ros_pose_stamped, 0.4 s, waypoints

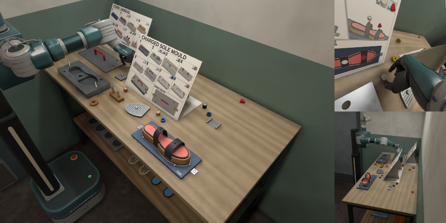R 623 -16 33, 0 0 -100, 60 -80 0, 17, tips 15 24 124, 15 69 125, 6 43 74, -10 40 66, -22 39 59. Base. Camera -81 -1089 772, 52 53 -68, 71 -70 -1
pose: {position: {x: 0.6232, y: -0.0160, z: 0.0334}, orientation: {x: 0.948, y: 0.319, z: -0.001, w: 0.001}}
gripper: {position: 0.0169}
thumb: {thumb_x: 0.0149, thumb_y: 0.0244, thumb_z: 0.1238}
index: {index_x: 0.0152, index_y: 0.0692, index_z: 0.1252}
middle: {middle_x: 0.0064, middle_y: 0.0434, middle_z: 0.0739}
ring: {ring_x: -0.0096, ring_y: 0.0405, ring_z: 0.0660}
little: {little_x: -0.0215, little_y: 0.0391, little_z: 0.0594}
base: {forward: 0.0000, left: 0.0000, turn_left: 0.000}

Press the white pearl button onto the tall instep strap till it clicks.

pose: {position: {x: 0.6258, y: -0.0117, z: 0.0255}, orientation: {x: 0.948, y: 0.319, z: -0.001, w: 0.001}}
gripper: {position: 0.0178}
thumb: {thumb_x: 0.0152, thumb_y: 0.0234, thumb_z: 0.1246}
index: {index_x: 0.0155, index_y: 0.0693, index_z: 0.1259}
middle: {middle_x: 0.0062, middle_y: 0.0434, middle_z: 0.0745}
ring: {ring_x: -0.0098, ring_y: 0.0404, ring_z: 0.0667}
little: {little_x: -0.0214, little_y: 0.0391, little_z: 0.0601}
base: {forward: 0.0000, left: -0.0001, turn_left: 0.000}
